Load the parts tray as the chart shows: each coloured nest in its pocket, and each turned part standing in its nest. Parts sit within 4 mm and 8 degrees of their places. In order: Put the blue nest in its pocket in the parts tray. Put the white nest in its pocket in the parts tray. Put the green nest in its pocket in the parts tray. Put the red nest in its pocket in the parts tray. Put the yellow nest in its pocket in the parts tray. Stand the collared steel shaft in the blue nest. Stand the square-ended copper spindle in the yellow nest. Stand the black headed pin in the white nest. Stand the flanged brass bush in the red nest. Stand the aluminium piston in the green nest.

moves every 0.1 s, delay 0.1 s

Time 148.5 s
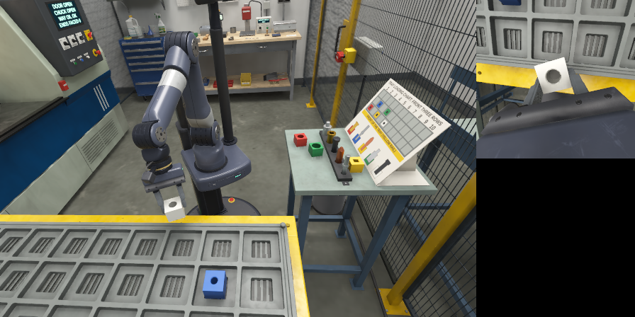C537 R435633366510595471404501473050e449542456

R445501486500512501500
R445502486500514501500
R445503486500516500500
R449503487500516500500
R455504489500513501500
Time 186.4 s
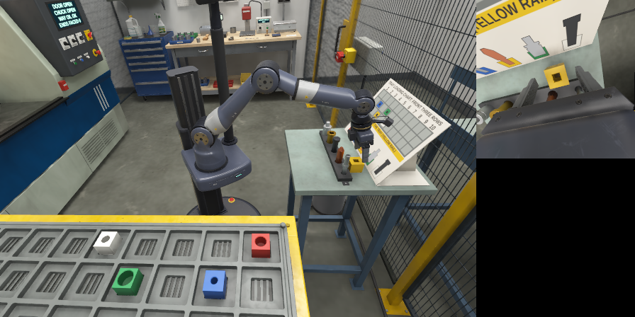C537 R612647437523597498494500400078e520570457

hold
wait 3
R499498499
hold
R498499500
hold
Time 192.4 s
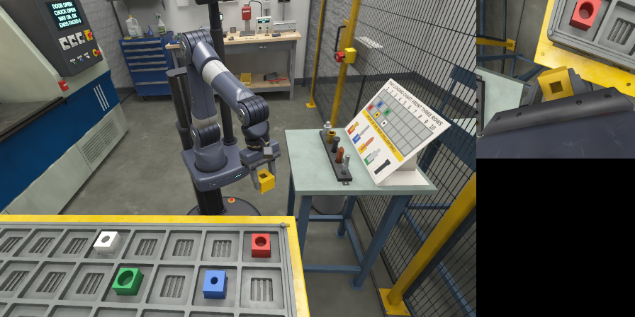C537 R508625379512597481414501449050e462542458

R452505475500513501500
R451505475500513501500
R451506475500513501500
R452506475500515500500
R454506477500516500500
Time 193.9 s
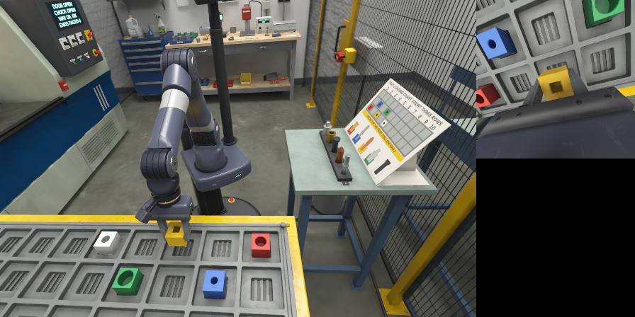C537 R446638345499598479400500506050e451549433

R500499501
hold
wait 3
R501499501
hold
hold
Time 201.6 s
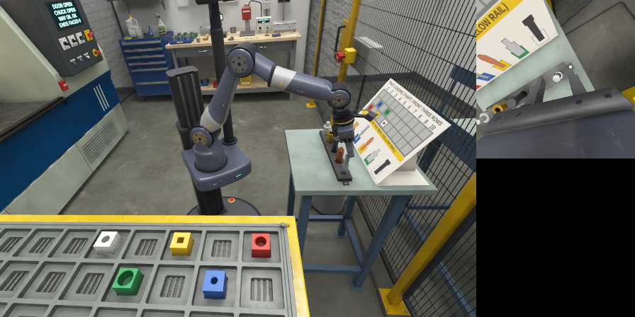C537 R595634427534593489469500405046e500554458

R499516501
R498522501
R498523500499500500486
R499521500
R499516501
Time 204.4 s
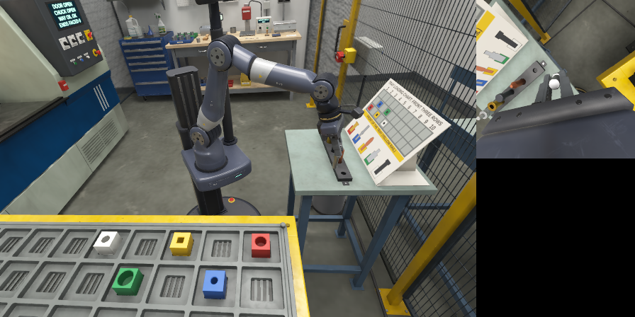C537 R573620407532593483451501413017e484547456

R457498463500511501500
R456498463500511500500
R456497463500512500500
R456497463500512500500
R456497464500511500500
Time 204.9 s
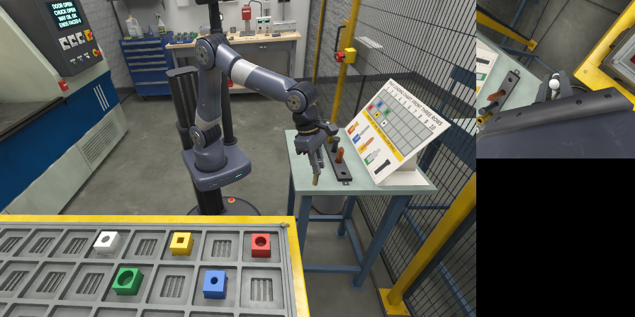C537 R550619386527594477433501426017e475545454

R456497464499511501500
R456497463499511501500
R456498464500511500500
R456498464500511500500
R456497464500511500500
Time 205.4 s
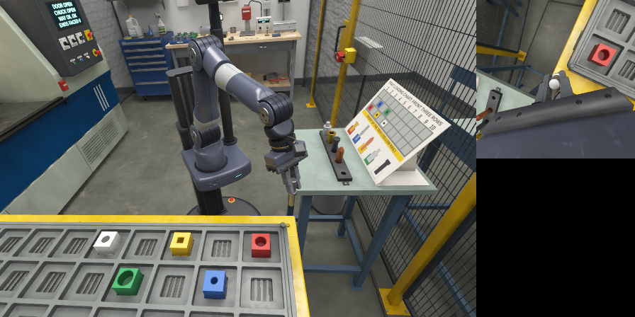C537 R525618363521594472418501443017e469545447

R457498464500512500500
R457498464500512500500
R456498464500511501500
R456498464499512501500
R458498466499514500500
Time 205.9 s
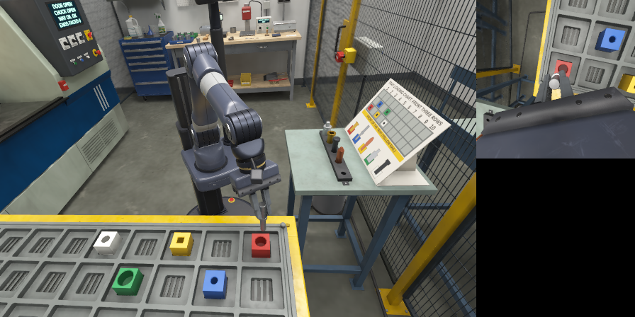C537 R504617344515594469408501460017e466548439

R459498467500516500500
R463499471500515500500
R467501474500512500500
R468501474500507500500
R469503475
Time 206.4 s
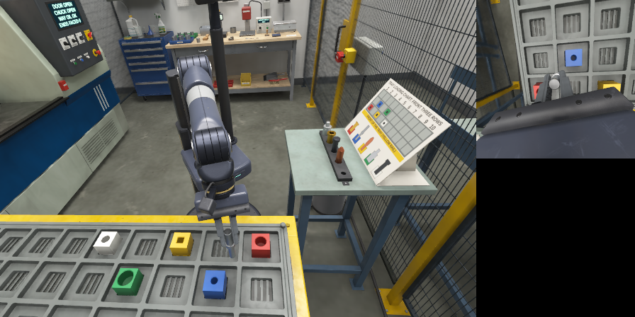C537 R482618325506594467401501487017e462555424

R476505481
R485506489499500501500
R492503495
hold
hold
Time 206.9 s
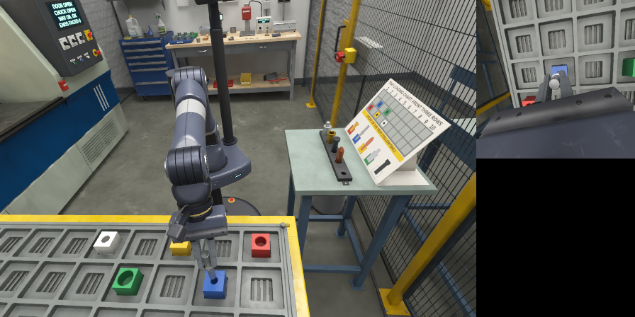C537 R473620316505594466401500488017e460558419

R500499501
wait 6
R500498502
hold
R500499502
R500499502
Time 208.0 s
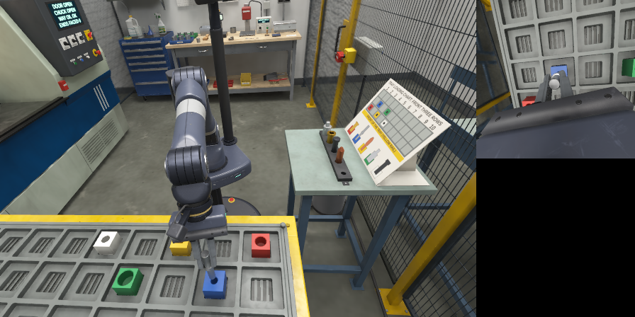C537 R473620317504594466401500488017e460558419

hold
R500499501
R500505502499500500500
R500511503
R500512503499500500500
R500510502
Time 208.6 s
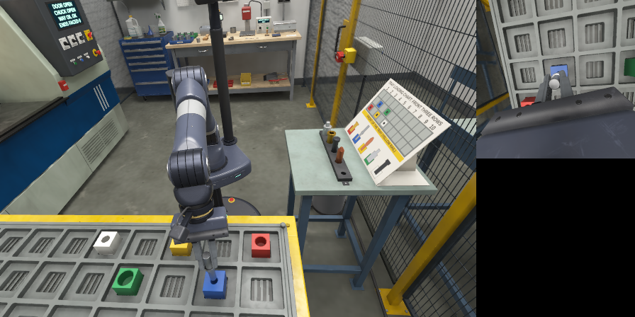C537 R473624317504594465401500488017e460558419

R500509502
R499509501
R499511501
R499513501
R500513501
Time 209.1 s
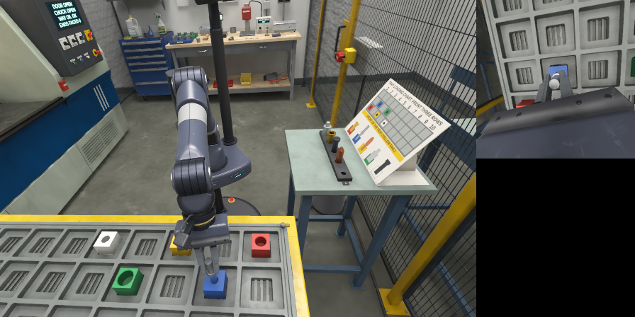C537 R473629317504594465401500488017e460558419

R500511501
R499506502
hold
hold
R499500501500500501500
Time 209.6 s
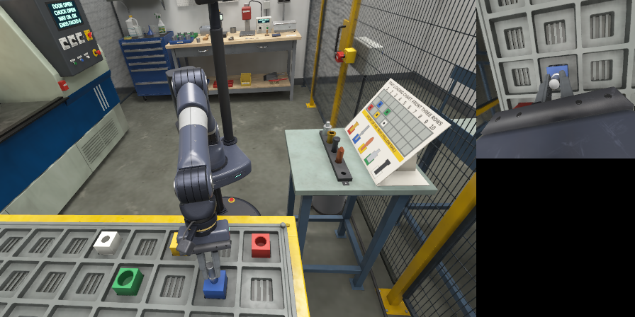C537 R473634317505593465401500488017e460559418

hold
hold
R500501501500500500514
hold
hold
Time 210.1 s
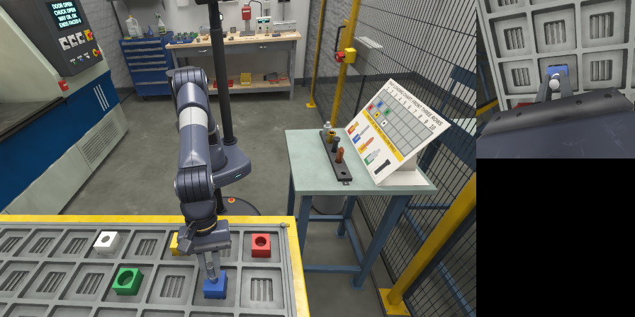C537 R473634317504593465401500488022e461559418

hold
hold
hold
R499490501
R499479500
R500467500
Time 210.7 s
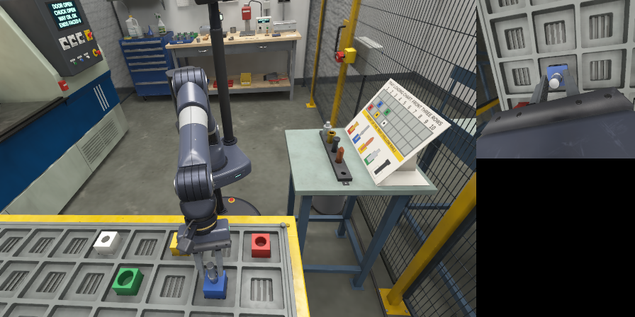C537 R473632317504593465401500488031e461559418

R501459502
R509458510
R518465519500499500523
R527478526500495500500
R533491532500490500500
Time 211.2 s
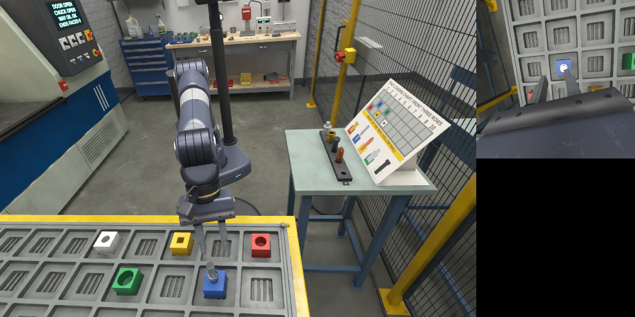C537 R479613323505593464401500486039e461555424

R537499536500487500500
R538503538501486500500
R539505539501487500500
R537506538500488500500
R537507538500489500500
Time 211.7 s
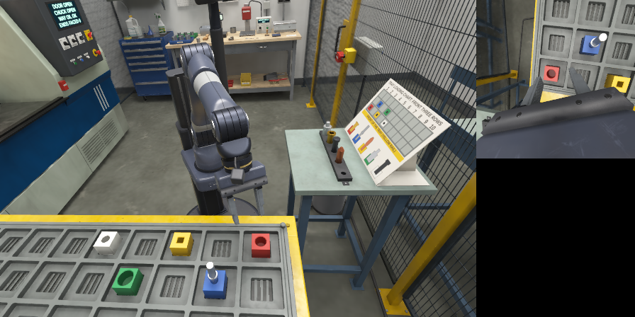C537 R501614346513593467408499461054e465546442

R538507538501489500500
R538507538501489500500
R537507538501489499500
R538507538501489499500
R538507538500489500500
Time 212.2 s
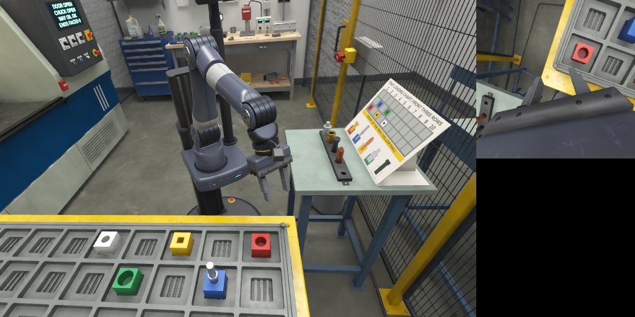C537 R521619367519594471418499443054e467544452

R537507538500489500500
R537507539501489500500
R538507539501489500500
R538507539501489499500
R537507538501489499500
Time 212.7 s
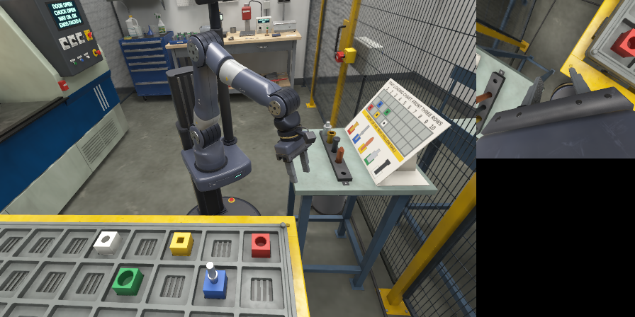C537 R542623389524594476432499427054e470543457

R537507538501489500500
R538508538500489500500
R538508538500489499500
R537508539501489499500
R537507538501489500500
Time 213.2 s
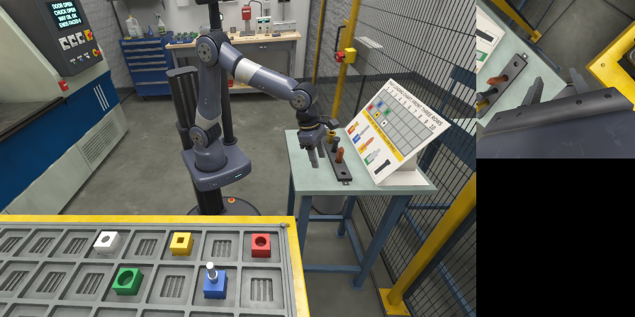C537 R562627410529594482448499414054e478544459

R537507538501488500500
R537507538501487499500
R533507535500485499500
R531508533500483500500
R528507530501486500500
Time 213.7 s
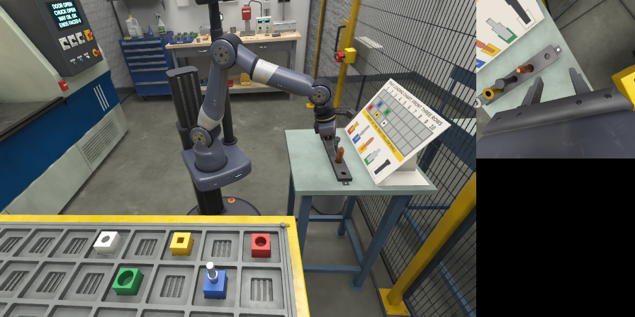C537 R580631429532594489470499405054e487547461

R525507528501491500500
R525508528501495499500
R525510526
R519510519
R511509512
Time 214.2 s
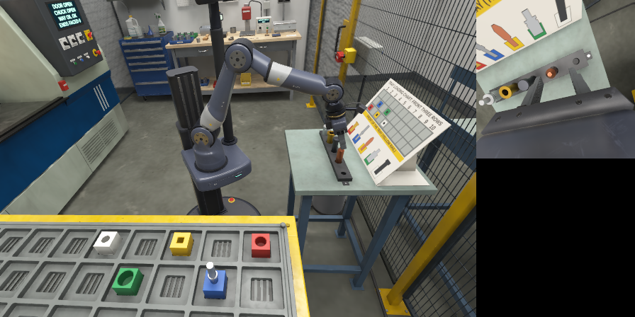C537 R594636444533594494481500402054e498552463

R504505505
hold
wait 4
R498499499
hold
hold
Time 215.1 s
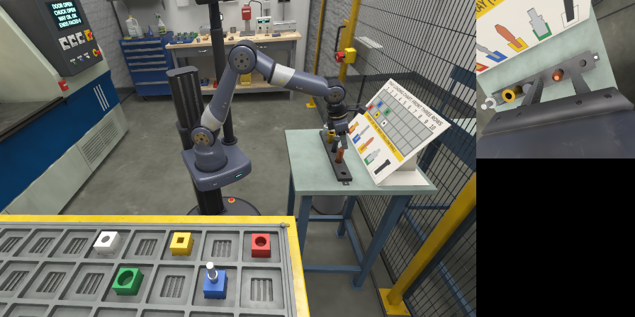C537 R596638446533594494481501402054e501553464

R499500500
hold
R499501500
R499508500
R500517501
R500524501
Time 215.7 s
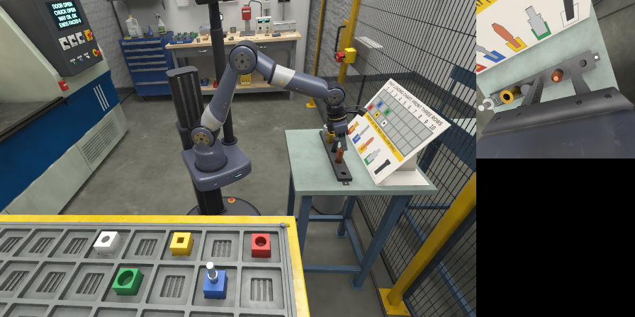C537 R596642446533594494481501402054e502554464

R499526500499500500486
R498524500
R498519500
R499510500
hold
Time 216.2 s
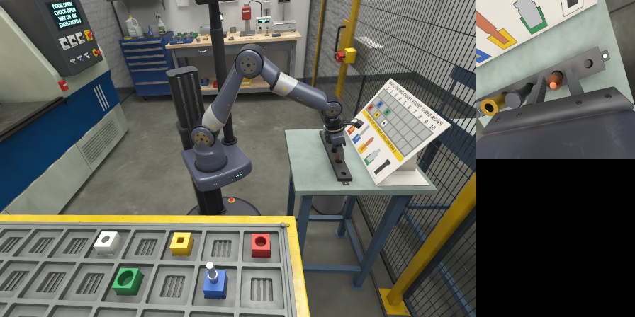C537 R596654446533594494481500402040e506557463

hold
R499499500500500500460
hold
hold
hold
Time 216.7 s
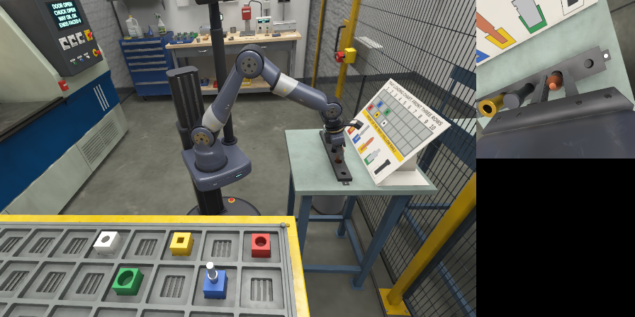C537 R596654446533594494481500402026e506557463

hold
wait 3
R499490500
R499479500
R498465499
R495455497
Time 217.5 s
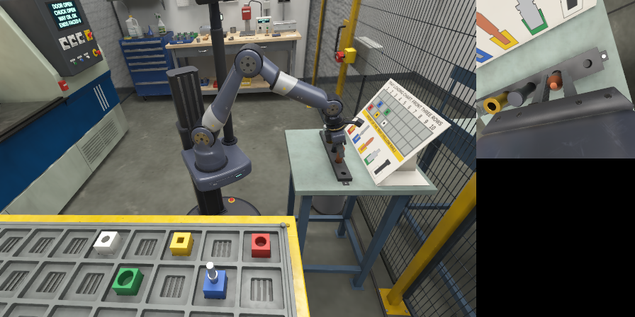C537 R596650446533594494481500402026e505556464

R484454490
R474459484
R469471481501505500500
R469482480500510500500
R470489481500514500500
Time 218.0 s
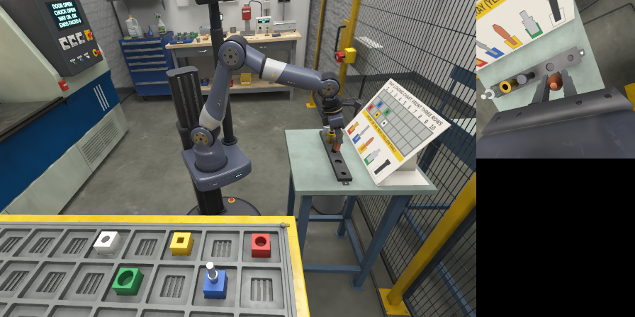C537 R585629439532594493476501403026e488547464

R470492481500517500500
R465494478500519500500
R460495475500518500500
R455496472500518500500
R453497470500517501500
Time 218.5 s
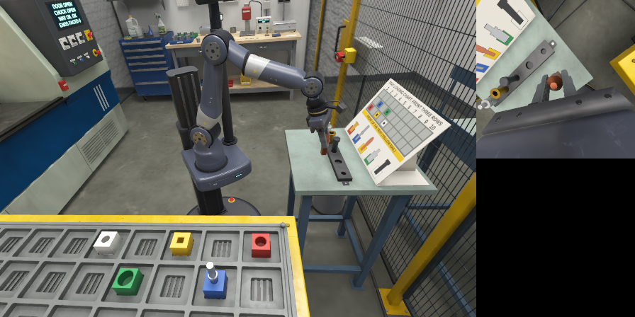C537 R566626426529594483447501415026e475543464

R452497470500517501500
R452497470500517500500
R451497470500517500500
R451497470500517501500
R452497470500517501500
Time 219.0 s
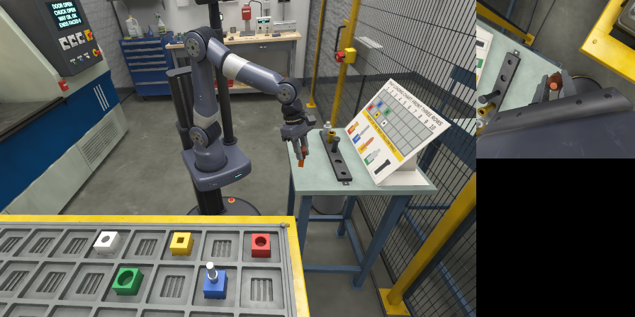C537 R544625410523594476424501434026e465541466

R451497469500517500500
R452498470500516500500
R451498470499517500500
R451498470499517501500
R451497470500517501500
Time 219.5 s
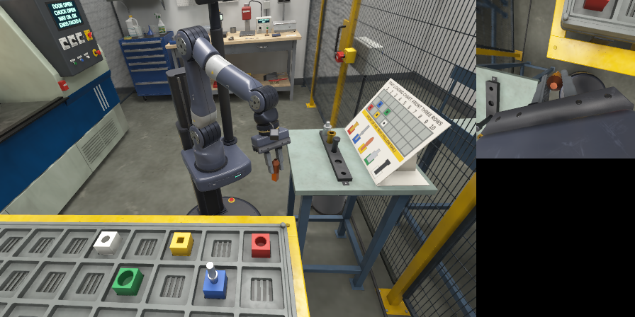C537 R518625393514594470408502462026e458540469

R452497470500517500500
R451498470500517500500
R452498470500516501500
R451498470500517501500
R451498470500517501500
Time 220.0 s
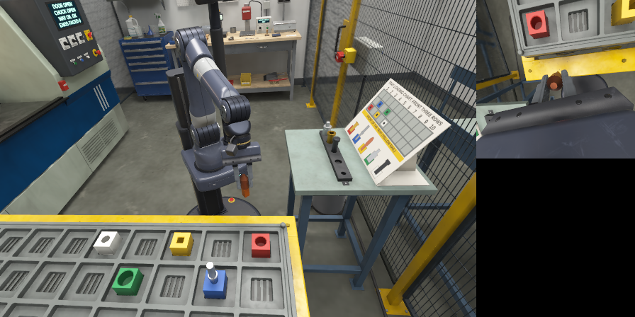C537 R492624377504595468400502493026e457540466

R452498471500517501500
R457498474500518500500
R463498478499519500500
R469499482500519501500
R474499485500518501500
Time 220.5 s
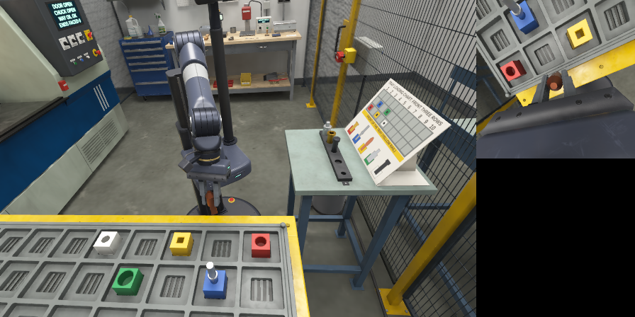C537 R468623362493595469404502527026e457541457

R475500485500514500500
R472500484500510500500
R468501482500506500500
R467503481
R474506485
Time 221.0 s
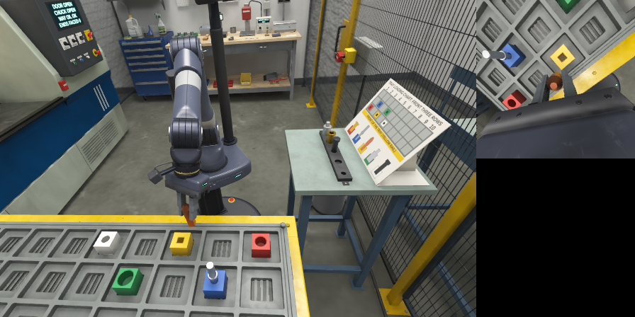C537 R451624351486595472413501549026e455544445

R483506490
R492503495
hold
hold
hold
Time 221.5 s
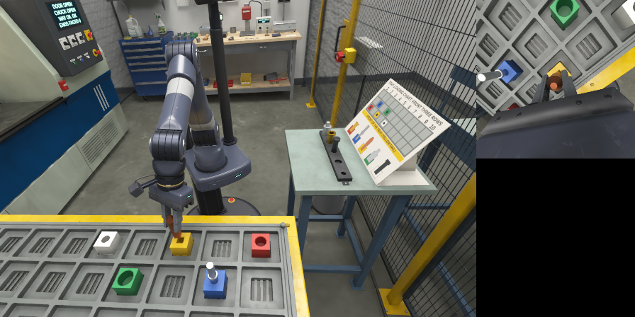C537 R445627347485595472413501549026e454546442

hold
hold
R501499502
hold
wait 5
R500505502498500502500
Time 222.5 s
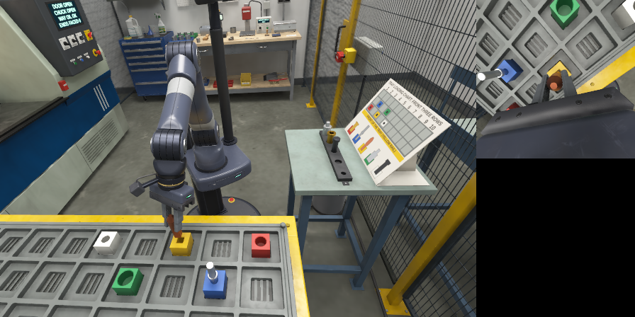C537 R446627347485595472413501549026e454545442

R500511502498500503500
R500512502498500502500
R500511502499500501500
R500509502
R500509501
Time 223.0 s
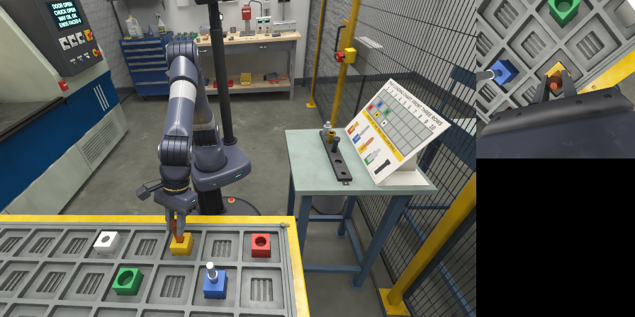C537 R446633347482594470413499549026e454546441

R500511501
R500513501
R500512501
R500511501
R499506501
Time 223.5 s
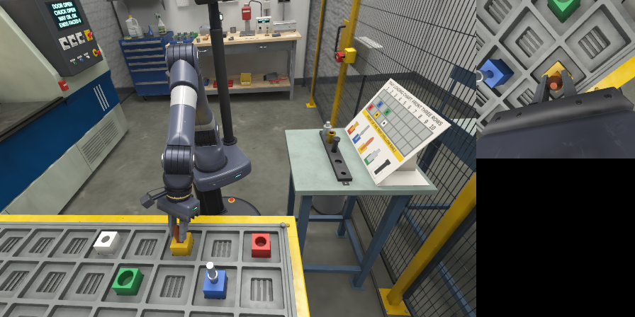C537 R446640347482594470413499549026e454547439

hold
hold
R500499501
R500500501500500500514
hold
hold
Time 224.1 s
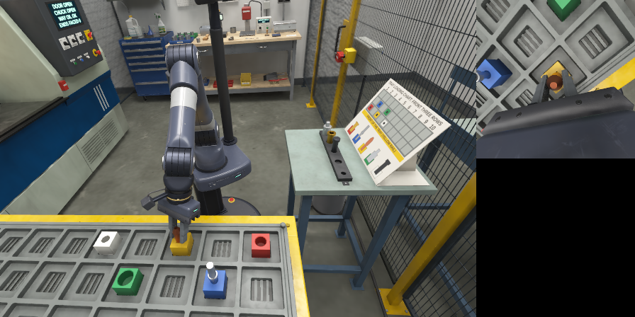C537 R446641347483594470413500549032e454547438

hold
hold
hold
R500490500
R500480500
R500467500
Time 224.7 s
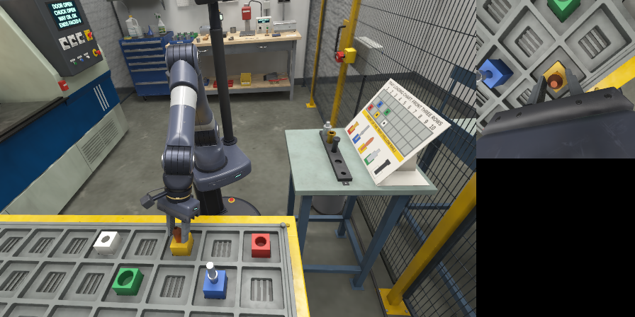C537 R446638347483594470413500549040e454547439

R500459501
R503452503
R509451507500500500520
R522462515500499500500
R532476523500497500500
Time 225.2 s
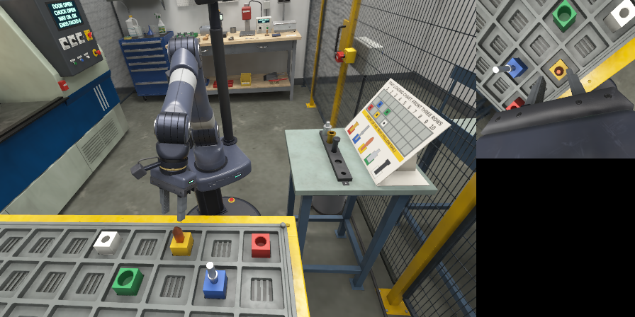C537 R450613351483594469412500548053e455543450

R531488522500491500500
R527495519501485500500
R528500520501482500500
R533502523500482500500
R539504527500482499500
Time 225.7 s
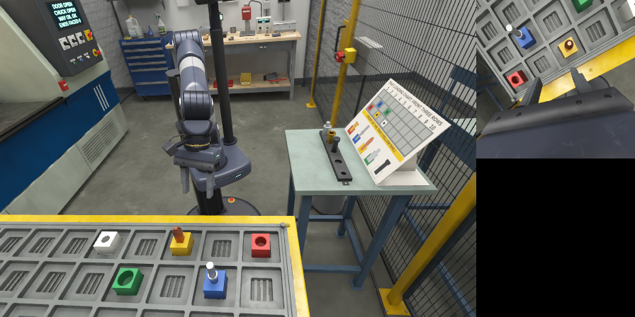C537 R465611362490594467404499527060e456541460

R543506530501483499500
R544508531500483500500
R544508532500484500500
R544507532501484499500
R544508531501484499500
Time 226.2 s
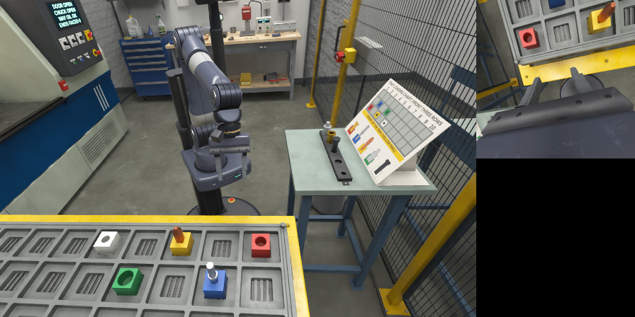C537 R488615379500594465400498495060e454540472

R544508532501483499500
R544508532501483499500
R544508532500484499500
R544508532500484499500
R545508532501483499500
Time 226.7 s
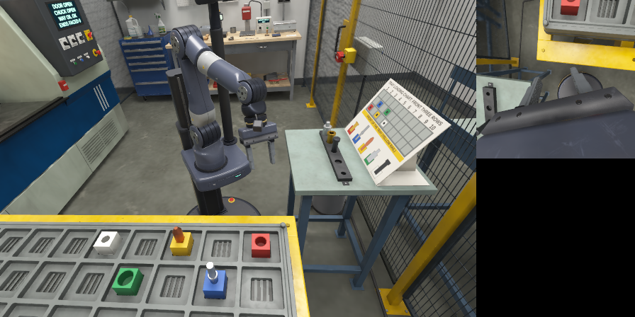C537 R512619397511594467406499465060e452540475

R545508532501483499500
R545508533501483500500
R544508532501484500500
R545509532501484499500
R544509532500483499500
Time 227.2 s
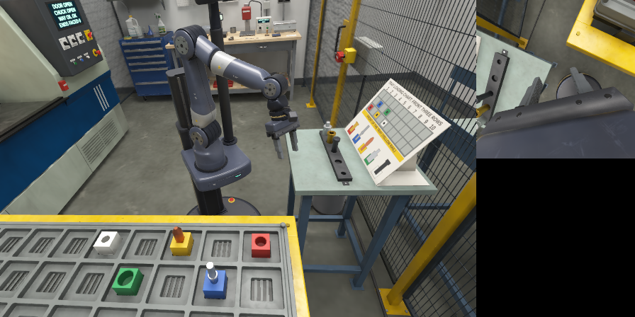C537 R536624416520594473422499437060e456540472

R544508533500483499500
R544508533501483499500
R544509532501484499500
R544509532501484499500
R543508532501483499500
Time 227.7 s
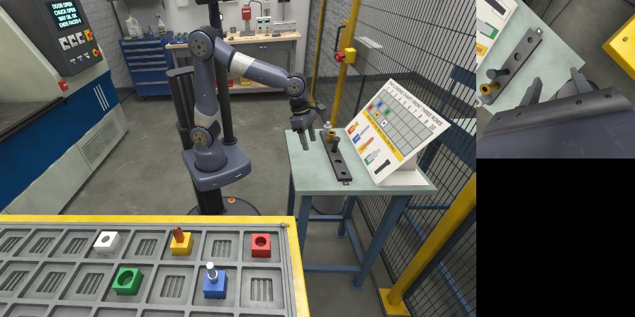C537 R559628434528594481445499416060e468541468

R542508531501482499500
R536507527501482499500
R531506523500482499500
R525505519500482499500
R521505517501482500500
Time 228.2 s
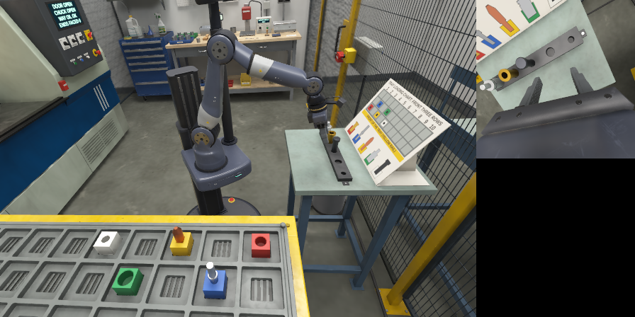C537 R580632451533594492480499402060e485546468

R522505517501487500500
R525507520500491499500
R527509522
R528510521
R522510516
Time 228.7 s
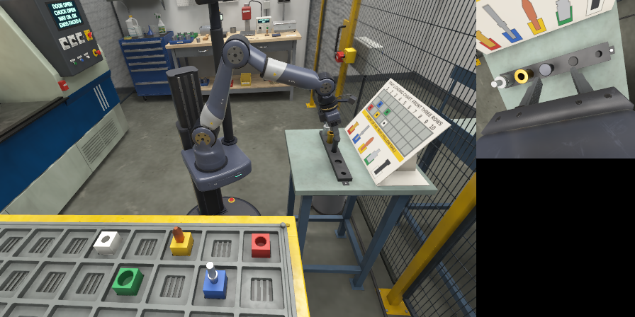C537 R595637462534594498494500400060e498551470

R513509510
R505505505
hold
hold
hold
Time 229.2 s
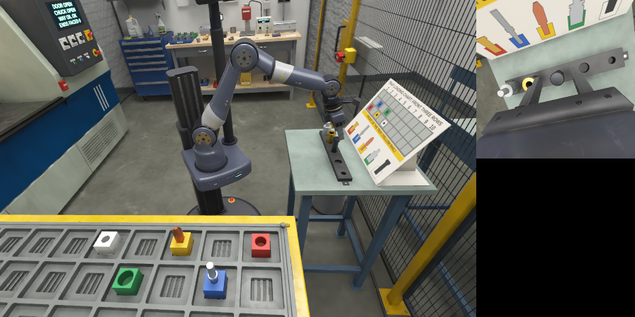C537 R598639465534594498494500400060e501553471

hold
R499499499
R498499499
hold
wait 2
R499506500
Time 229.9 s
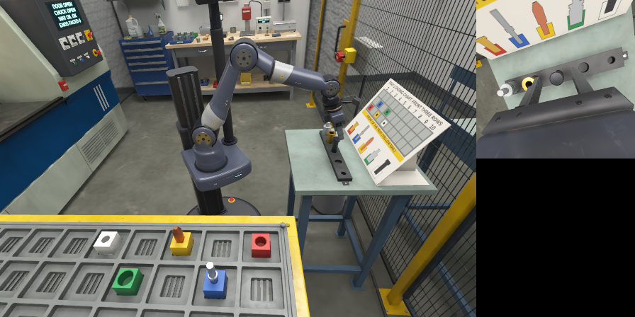C537 R598639465534594498494500400060e501553471

R498512500
R497517500
R498519500500500500486
R499518500
R499514500
